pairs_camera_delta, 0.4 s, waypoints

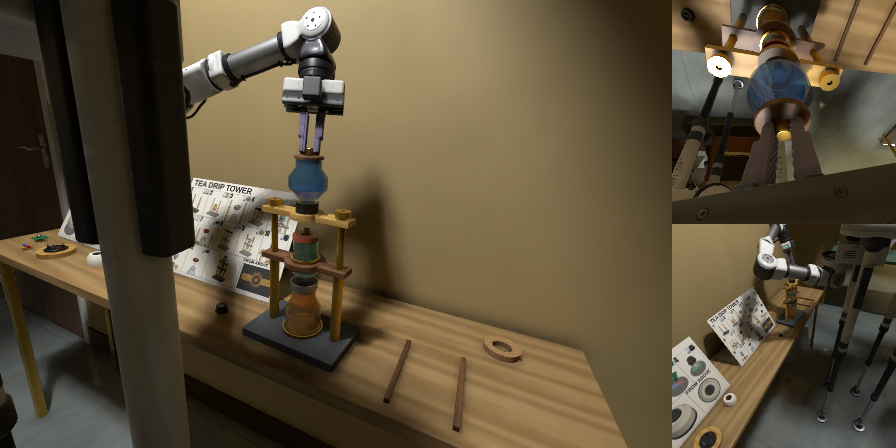R -48 -142 583, -8 99 -7, 100 8 -4, 14. Base. Camera 432, 6 -96 -28

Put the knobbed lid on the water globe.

position x=+0 y=+0 z=+0 rotation rx=+0.1 ry=+0.2 rz=-0.1 grip=+26 | base forward=+0 left=+0 turn_left=+0.0
